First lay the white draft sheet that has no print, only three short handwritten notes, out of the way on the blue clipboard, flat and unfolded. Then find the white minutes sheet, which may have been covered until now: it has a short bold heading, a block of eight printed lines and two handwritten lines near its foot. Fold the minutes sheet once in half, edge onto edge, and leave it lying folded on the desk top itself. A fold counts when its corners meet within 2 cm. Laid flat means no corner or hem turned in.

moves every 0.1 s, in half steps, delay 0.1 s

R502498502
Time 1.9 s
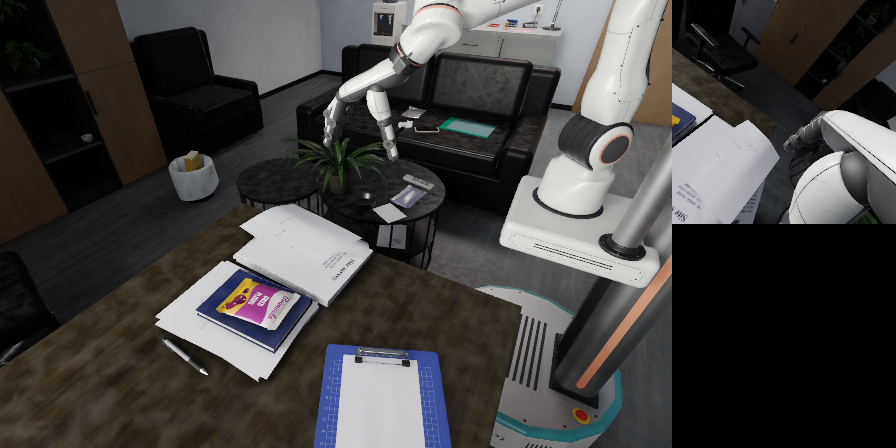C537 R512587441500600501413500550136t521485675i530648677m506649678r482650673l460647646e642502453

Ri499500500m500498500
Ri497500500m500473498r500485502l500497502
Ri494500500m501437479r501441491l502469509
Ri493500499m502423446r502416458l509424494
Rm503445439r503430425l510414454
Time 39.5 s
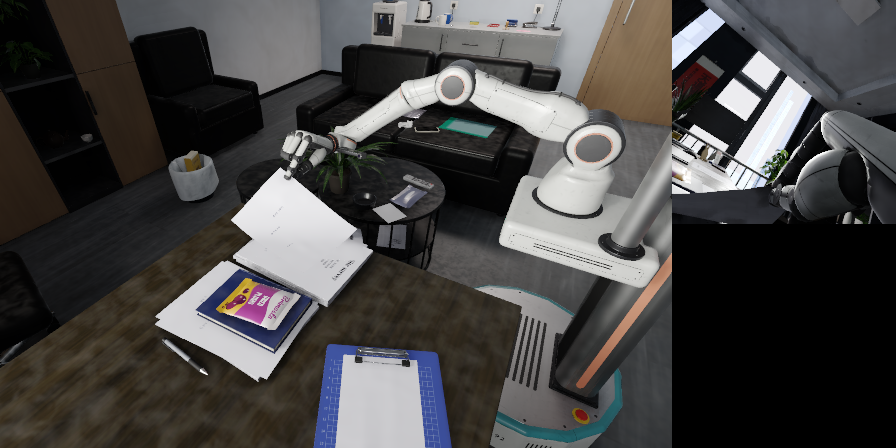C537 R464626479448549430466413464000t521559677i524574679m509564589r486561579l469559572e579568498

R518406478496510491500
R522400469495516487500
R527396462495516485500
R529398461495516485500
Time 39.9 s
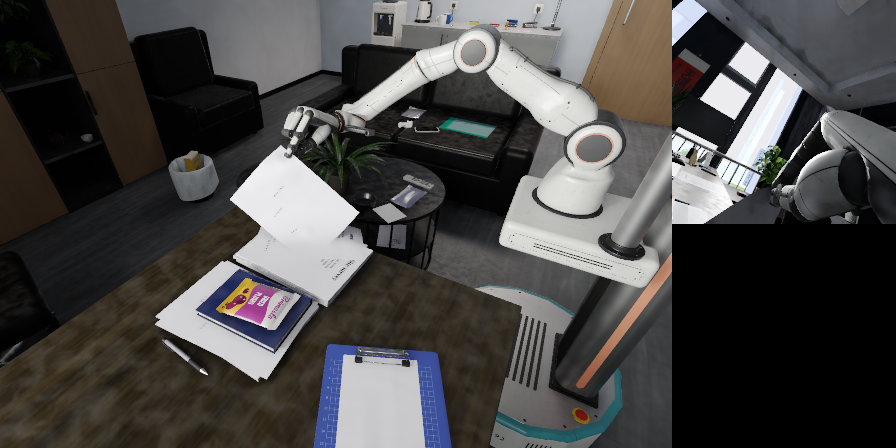C537 R467606474447551433456415470000t521558677i524573679m509564589r486561579l469559572e586547492

R529398463495516485500
R528400459495516485500
R529406455495516485500
R534420448497516486500
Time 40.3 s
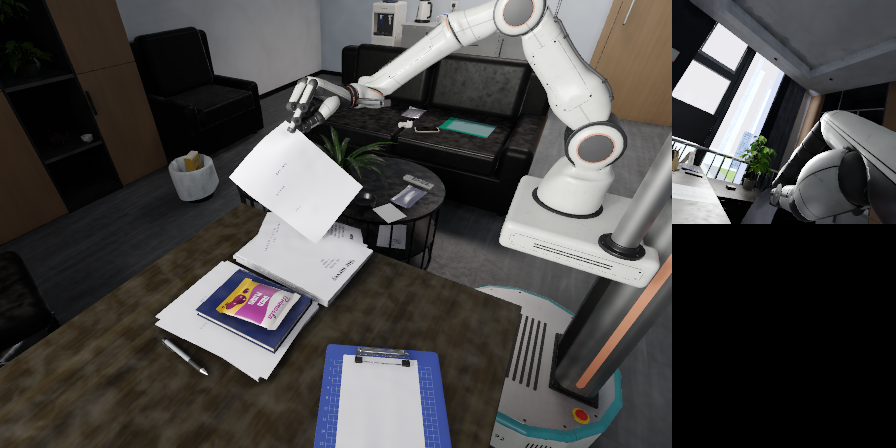C537 R473585465445555437444420480000t521558677i524573679m509564589r486561579l469559572e601524481

R540434437498516490500
R546452425499516494500
R550474416500516498500
R554486407500516500500
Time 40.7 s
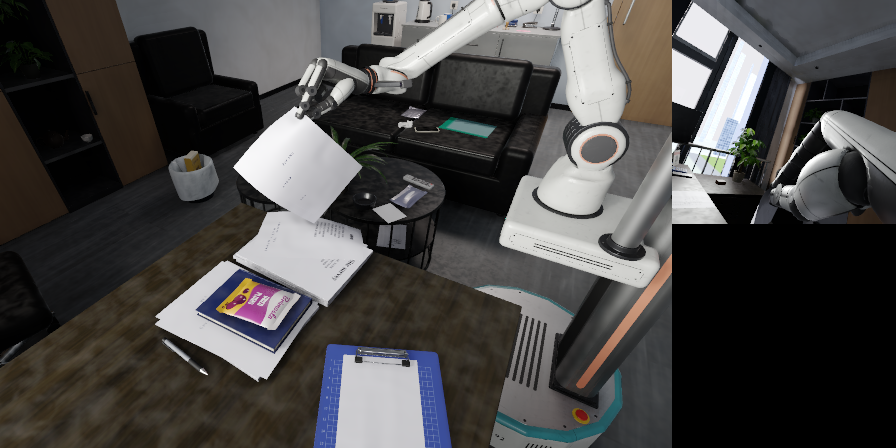C537 R481573451441557443437423489000t521558677i524573679m509564589r486561579l469559572e618510469

R557492400500514500500
R555492403500514500500
R555494403500514500500
R555496403502514500500
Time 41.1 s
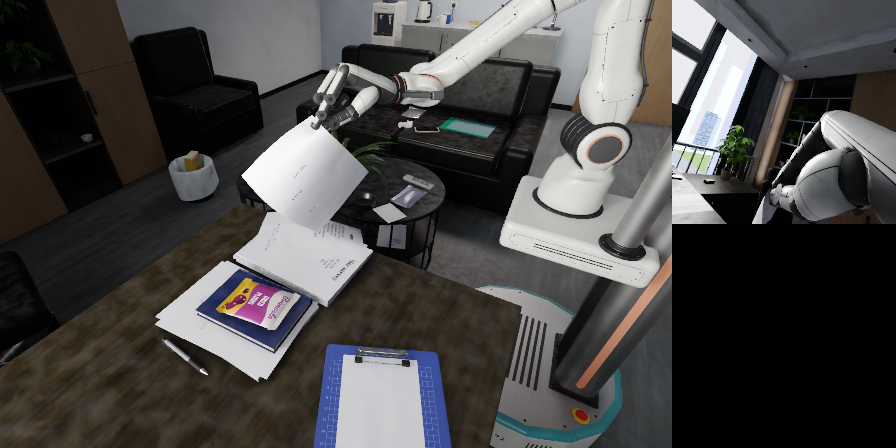C537 R492572430434557451436423497000t521558677i524573679m509564589r486561579l469559572e635504458

R555496403502514500500
R554494405500514500500
R551496410500512500500
R548496415500512498500
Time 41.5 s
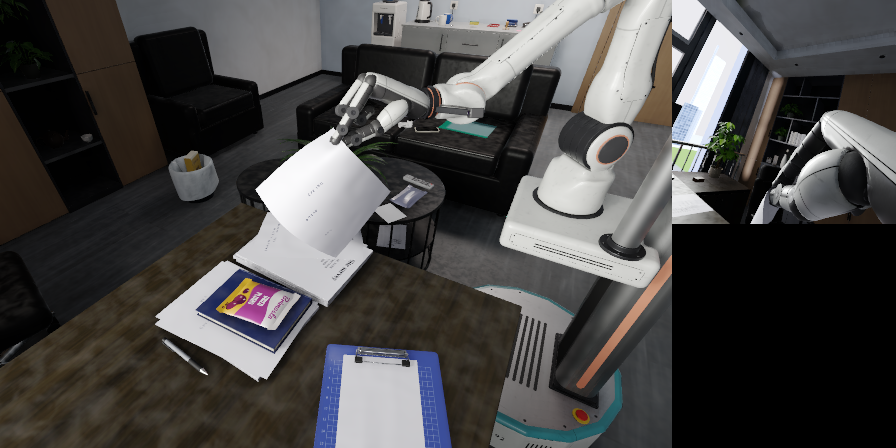C537 R503571409429557459436423504000t521558677i524573679m509564589r486561579l469559572e649502455

R546496417498512498500
R546496419500512500500
R530498449
hold
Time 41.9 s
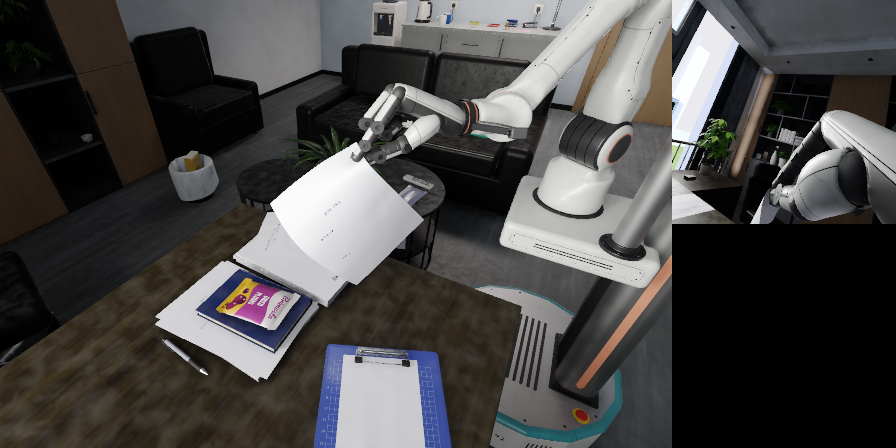C537 R512571391425557466437423510000t521558677i524573679m509564589r486561579l469559572e654501455

hold
R499498504498500498500
hold
hold
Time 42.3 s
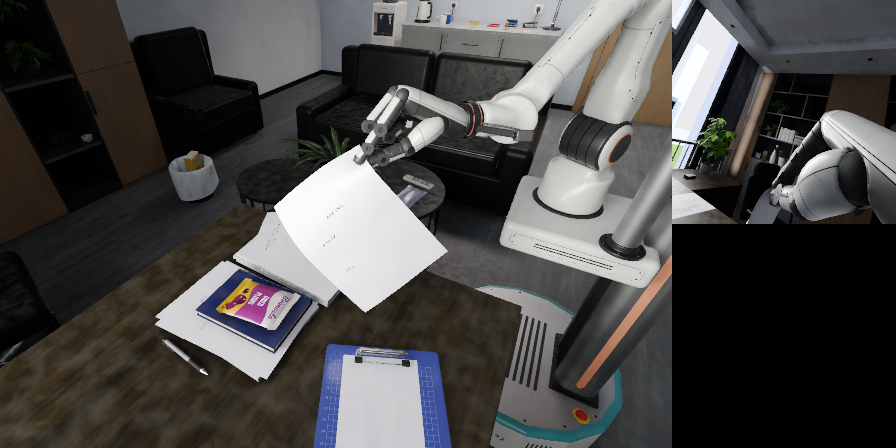C537 R512571391426557466436424510000t521558677i524573679m509564589r486561579l469559572e654501455

hold
hold
R501498504
hold
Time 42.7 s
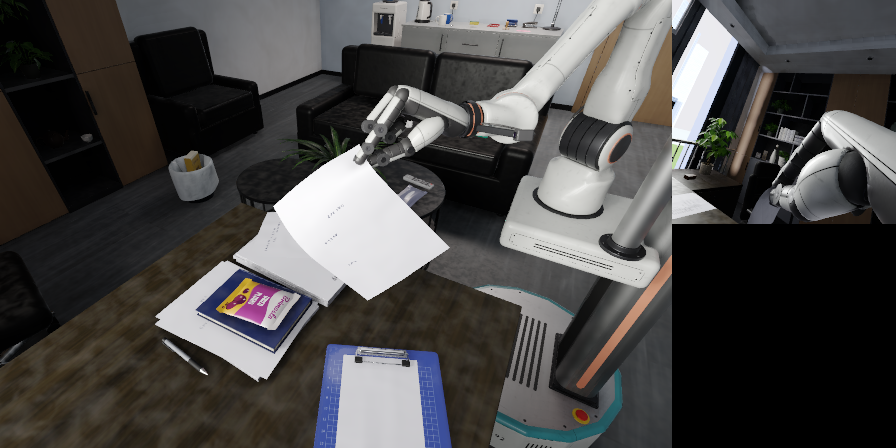C537 R512571391426557466436424510000t521558677i524573679m509564589r486561579l469559572e654501455

R501498504
hold
hold
hold
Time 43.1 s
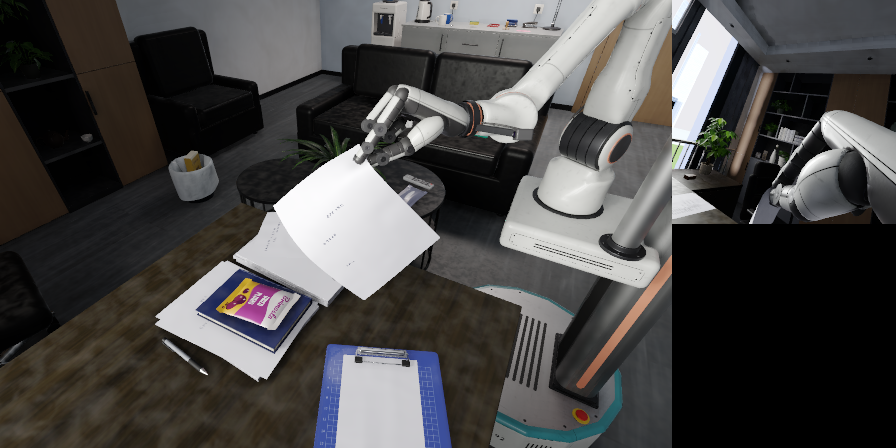C537 R512571391426557466436424510000t521558677i524573679m509564589r486561579l469559572e654501456

hold
hold
R505500495500502502500
R517500464500508502500
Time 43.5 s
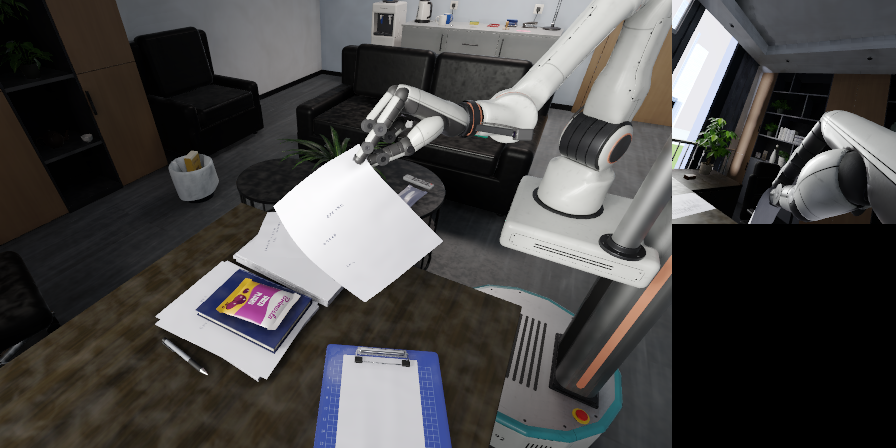C537 R512571391426557466436424511000t521558677i524573679m509564589r486561579l469559572e654501456

R530502428498514500500
R529506406500516500500
R520516402502514500500
R504522399500512500500
